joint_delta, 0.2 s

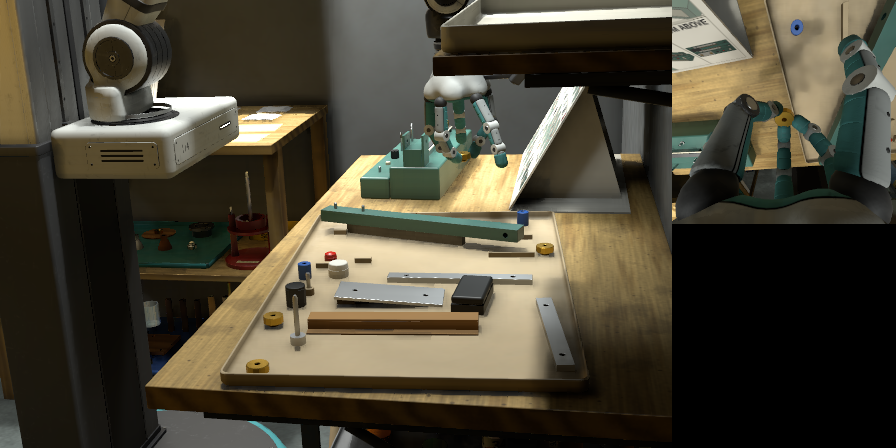R joints -4 25 104 2 47 156, 599 41 114, 6 3 -100, -90 -43 -7, 18, tips 0 -16 145, 89 -29 145, 10 14 145, -10 14 146, -94 -31 143. Torso joints 574. Base. Camera 764 -1410 438, -24 93 -29, 97 24 -6

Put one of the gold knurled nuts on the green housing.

R491474492500535474485t500519488i501500500m488485489r513485488l500500500 B500500500
